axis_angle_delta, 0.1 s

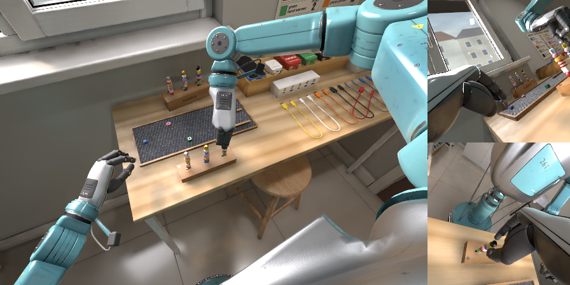R 439 -223 100, 0 1 -100, -82 57 0, 12, tips 15 28 124, 15 66 126, 6 43 74. L 519 21 55, 50 -64 -59, -54 30 -79, 2, tips 15 -38 124, 21 -55 125, 4 -56 125. Base. Camera 164 -36 527, 52 -29 -80, -49 -87 0

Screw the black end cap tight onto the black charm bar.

right position: 0.0 0.0 0.1; rotation: -0.12 -0.32 -0.94 0.1; gripper: 0.8; thumb: -0.1 0.4 0.0; index: 0.0 -0.5 0.0; middle: 0.0 0.0 0.0
left gripper: 0.2; thumb: 0.0 0.0 0.0; index: 0.0 0.0 0.0; middle: 0.0 0.0 0.0
base: 0.0 0.0 0.0
